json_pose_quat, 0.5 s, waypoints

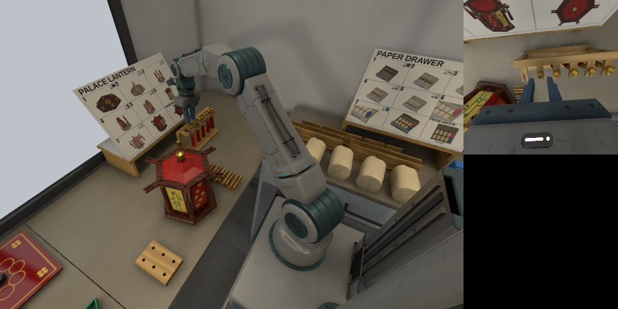R 635 -259 982, 0 0 -100, -1 -100 0, 25. Base. Camera 101 339 1525, 34 -63 -70, -87 -49 1
{"arm": {"position": [0.635, -0.259, 0.982], "rotation": [0.002, -1.000, 0.003, -0.001], "gripper": 0.025}, "base": [0.000, 0.000, 0.000]}

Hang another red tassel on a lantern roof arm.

{"arm": {"position": [0.636, -0.258, 0.945], "rotation": [0.002, -1.000, 0.004, -0.001]}}
